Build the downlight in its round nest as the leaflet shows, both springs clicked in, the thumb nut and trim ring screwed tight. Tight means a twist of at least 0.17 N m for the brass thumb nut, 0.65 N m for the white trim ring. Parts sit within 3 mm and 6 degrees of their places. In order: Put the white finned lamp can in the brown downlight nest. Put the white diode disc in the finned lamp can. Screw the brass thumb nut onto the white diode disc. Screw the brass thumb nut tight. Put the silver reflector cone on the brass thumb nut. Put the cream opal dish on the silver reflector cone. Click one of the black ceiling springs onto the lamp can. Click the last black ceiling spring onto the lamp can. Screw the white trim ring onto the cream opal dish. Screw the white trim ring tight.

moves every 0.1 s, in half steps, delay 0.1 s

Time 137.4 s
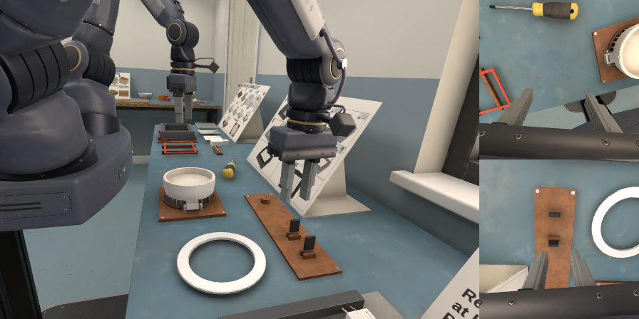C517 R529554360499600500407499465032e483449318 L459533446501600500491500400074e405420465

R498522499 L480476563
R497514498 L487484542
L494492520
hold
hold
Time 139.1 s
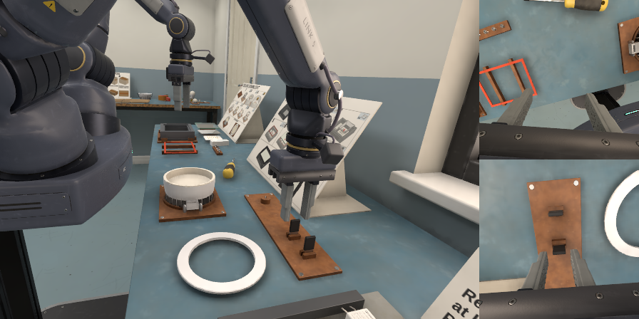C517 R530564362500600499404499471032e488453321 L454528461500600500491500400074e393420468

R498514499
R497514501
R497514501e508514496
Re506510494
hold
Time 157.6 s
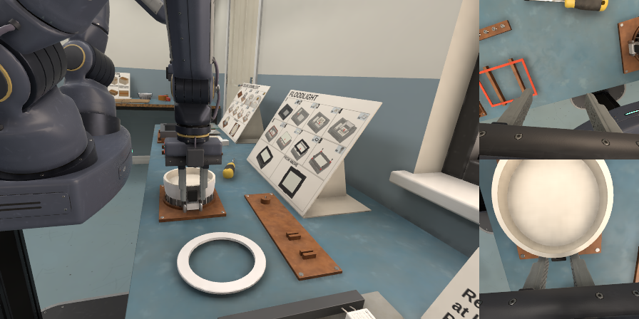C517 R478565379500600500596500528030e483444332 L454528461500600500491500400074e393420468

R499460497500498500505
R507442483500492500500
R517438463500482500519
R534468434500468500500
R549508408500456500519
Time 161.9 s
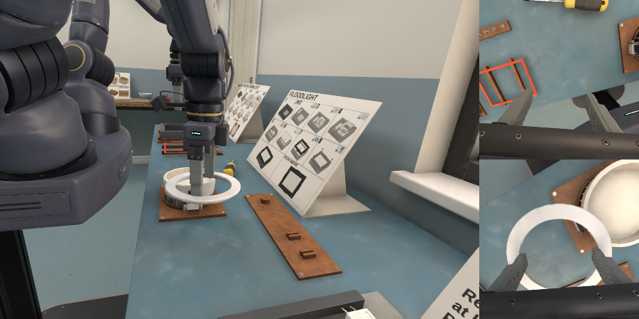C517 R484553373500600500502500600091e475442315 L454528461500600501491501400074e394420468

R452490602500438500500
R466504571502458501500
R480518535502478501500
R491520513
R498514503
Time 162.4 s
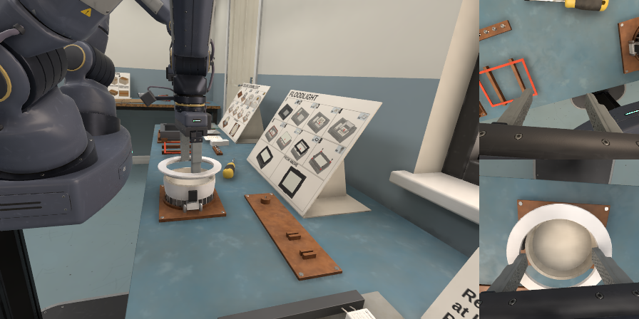C517 R473553395500600500457500590091e487449334 L454528461500600500491500400074e393420468

hold
R498500499500500500500
hold
hold
R498502499
R500506500
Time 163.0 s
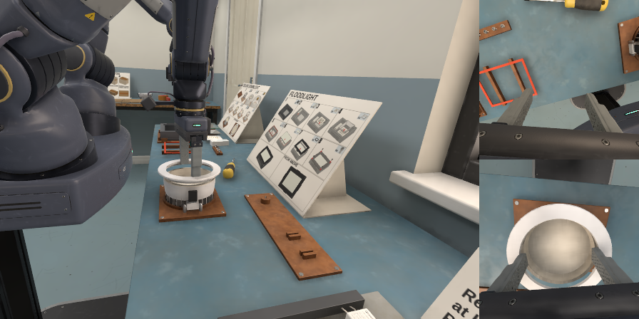C517 R473555396500600500456500590091e489450335 L454528461500600500491500400074e393420468

R500508500
R499508497
R498510499
R498510499
R498506499
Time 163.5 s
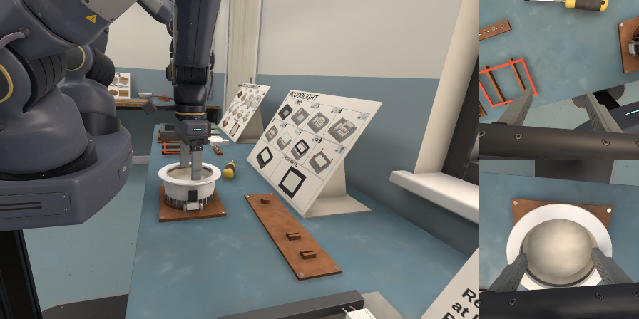C517 R473557396500600500456500590091e490451336 L454528461500600500491500400074e393420468

R498498499
hold
hold
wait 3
R498500499500526500500
R498500499501554498500
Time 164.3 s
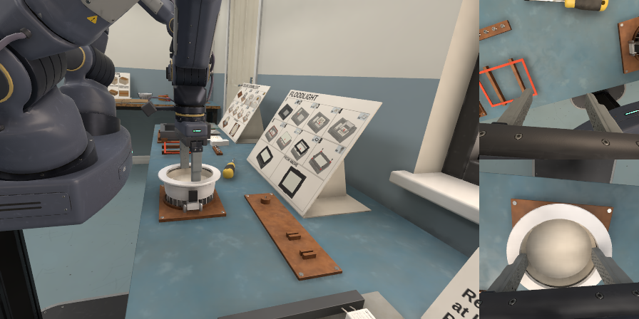C517 R473558396500600500456500590091e490451336 L454528461500600500491500400074e393420468

R498500499501580498500
R498502499500600500500
R498502499500608500500
R499502497501610498500e487482513
R499502497500608500500
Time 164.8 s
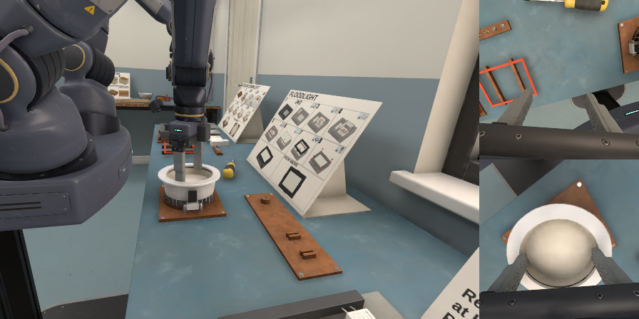C517 R473558396500600500532500595091e486446340 L454528461500600500491500400074e393420468

R499502497500610500500
R498502499500612500500
R498502499500610500500
R497502498498608499500
R497500498498610499500e481482521
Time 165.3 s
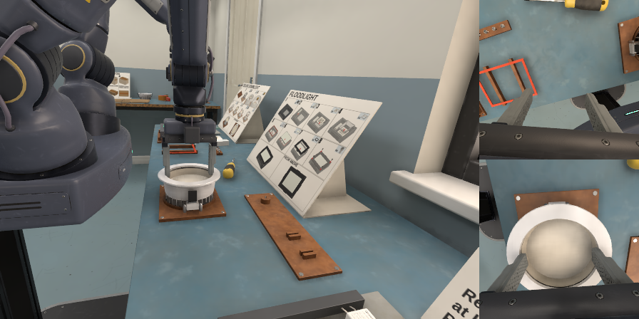C517 R473558396500600500598500521091e481441345 L454528461500600500491500400074e394420468

R497500498500610500500
R497500498500610500500
R497500498500610500500
R497500498500610500500
R497500498500610500500
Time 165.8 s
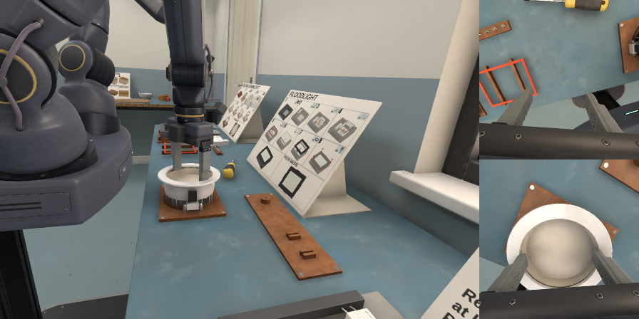C517 R473558396500600500568500426091e475435351 L454528461500600500491500400074e393420468

R496500499499612502500
R497500501499610502500e481490526
R497500501500608500500e481490526
R498500499500610500500
R498500499500606500500
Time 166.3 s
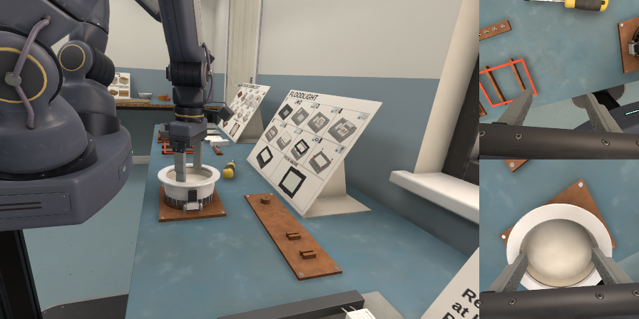C517 R473558396500600500471500404091e469431358 L454528461500600500491500400074e393420468

R498500499500590500500
R498500499500566500490
R498500499500536500490
R498500499500512500490
R498500499500502500495
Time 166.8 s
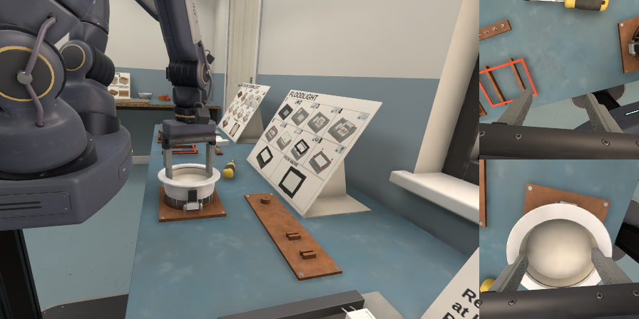C517 R473558396500600500415500447083e463429364 L454528461500600500491500400074e394420468

R498500499500494500500
R498498499500472500500
R498498499500448500500
R498498499500420500500
R498500499500398500500e533514469
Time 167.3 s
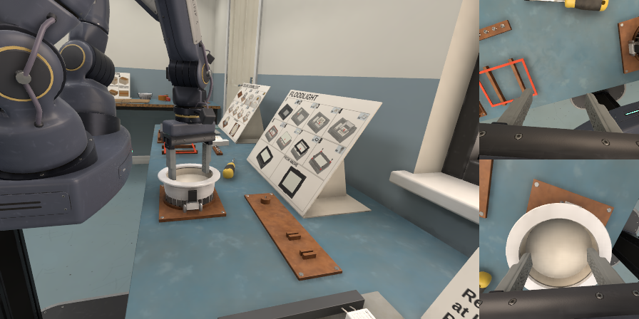C517 R473558396500600500427500432078e464429363 L454528461500600500491500400074e394420468

R499500497500390500500
R499500497500388500500
R498498499500390500500
R498498499500388500500
R498498499500388500500
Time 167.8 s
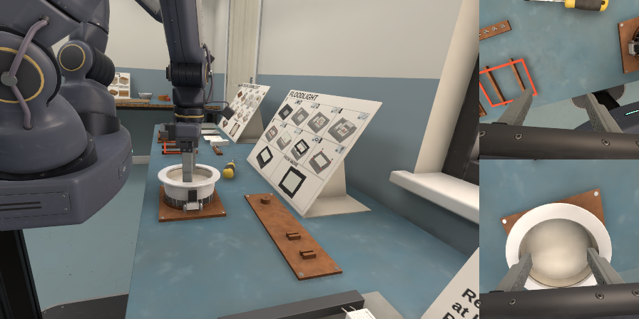C517 R473558396500600500520500402078e472433355 L454528461500600500491500400074e393420468

R498500499500390500500e529522471
R498500499500388500500
R498500499500388500500
R498498499500388500500
R498498499500390500500
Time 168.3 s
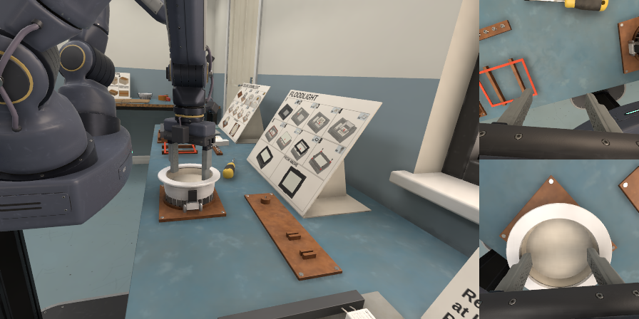C517 R473558396500600500595500470078e479438348 L454528461500600500491500400074e393420468

R498500499500386500500
R498500499500388500500
R498498499500388500500e524526478
R501498498500390500500
R499500497500386500500
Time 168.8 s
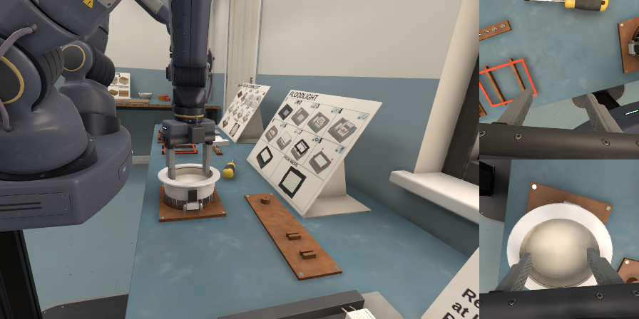C517 R473558396500600500574500568078e485444342 L454528461500600500491500400074e393420468

R498500499501390498500
R497498501501388498500
R498498499500388500500e517526482
R498500499500390500500e518528480
R498500499500388500500e515526484
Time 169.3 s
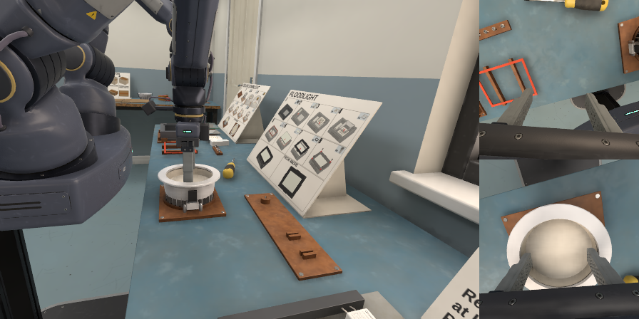C517 R473558396500600500476500597078e489450338 L454528461500600500491500400074e393420468

R498500499500388500500e513524487
R500498500500386500500e513524487
R497498501500386500500e513524487
R498500499500392500500e512522489
R498500499500426500500e509516494
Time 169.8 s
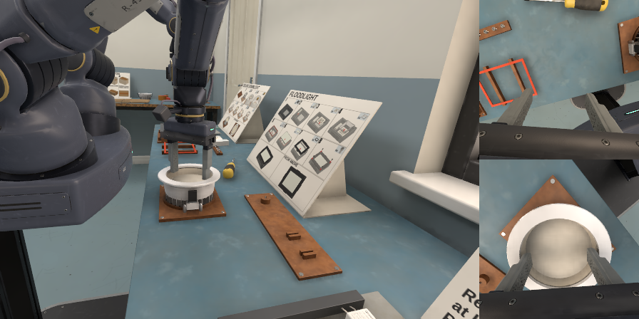C517 R473558396500600500404500527078e493457334 L454528461500600500491500400074e393420468

R498498499500462500500
R498498499500476500500
R498500499500478500500
R494504498499478502500e529570478
R496500499500482500500e548638455
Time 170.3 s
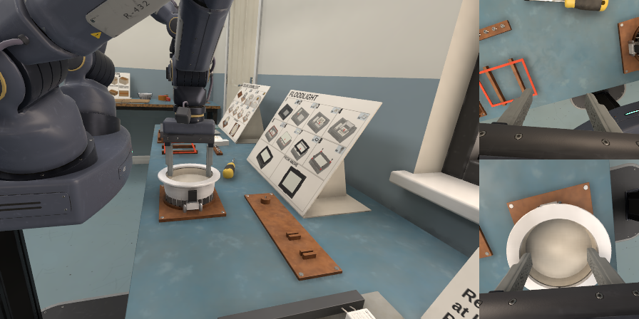C517 R473558396500600500401500483078e494459333 L454528461500600500491500400074e393420468

R503496499e530606465
Re509540487
hold
R497500501500500500500
R498500499500500500518
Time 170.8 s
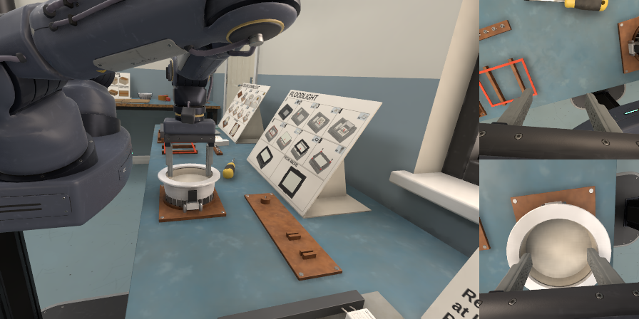C517 R473558396500600500403500475078e501478326 L454528461500600500491500400074e393420468

R498500499
R498502499
hold
hold
hold
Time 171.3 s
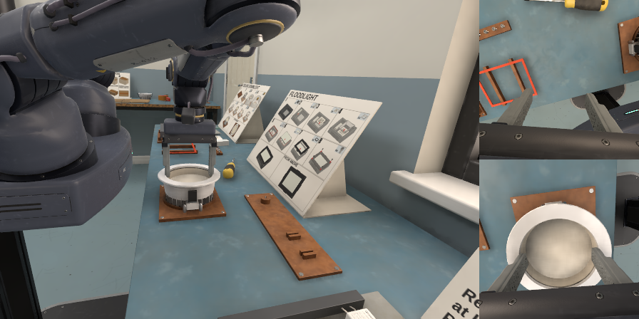C517 R473558396500600500403500475091e501479326 L454528461500600500491500400074e393420468

R498500499500508500500
R498500499500530500500
R498500499500558500500
R498500499500586500500e501492503
R498502499500606500500e501494503
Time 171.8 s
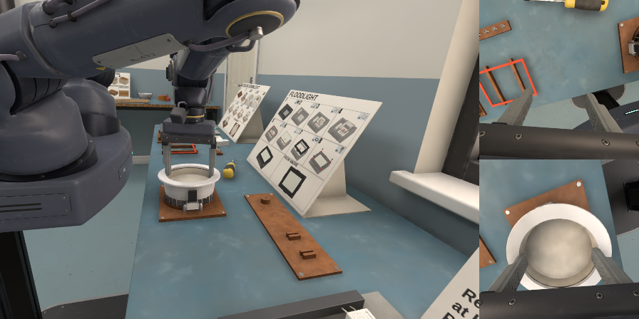C517 R473558396500600500400500506091e500477326 L454528461500600500491500400074e393420468

R498502499500610500500e498490503
R498502499500612500500e495488504
R498502499500614500500e497486505
R498502499500612500500e497486505
R498502499500612500500e496486507
